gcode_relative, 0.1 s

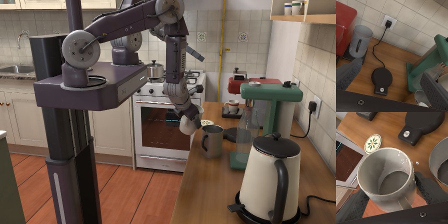R 358 131 122, 15 69 -71, 75 -55 -37, 83. L 364 347 355, 84 -21 -50, -9 -96 26, 110. Camera 474 -910 535, -19 92 -34, 98 20 0

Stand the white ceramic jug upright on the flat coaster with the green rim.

T1 G91 G1 X1.5 Y4.0 Z1.3 A-0.9 B-2.9 C2.6 S72.5
